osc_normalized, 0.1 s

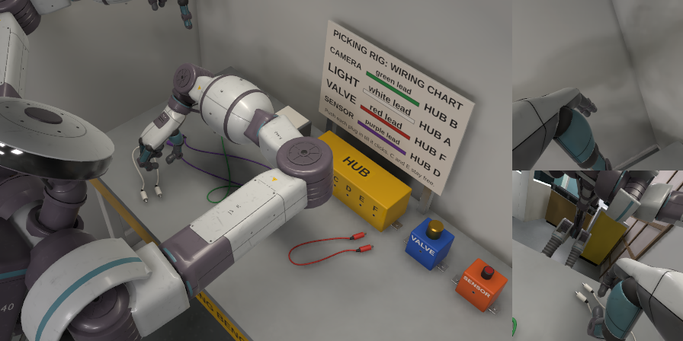R 472 220 67, -9 1 -100, -99 14 9, 10, tips 25 35 133, 26 78 134, 9 54 91. L 756 516 277, 1 0 -100, 0 -100 0, 119, tips 22 14 152, 30 -130 154, 6 -130 154. Base. Camera -36 -740 1209, 45 50 -74, 75 -66 0

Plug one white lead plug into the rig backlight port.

[-0.056, 0.000, -0.060, 0.008, 0.036, -0.067, 0.79, -0.006, -0.001, -0.001, 0.000, 0.000, 0.000, 0.000, 0.000, 0.000, 0.000, 0.000, 0.000, 0.000, 0.000, 0.000, -1.00, 0.000, 0.000, 0.000, 0.000, 0.000, 0.000, 0.000, 0.000, 0.000, 0.000, 0.000, 0.000]
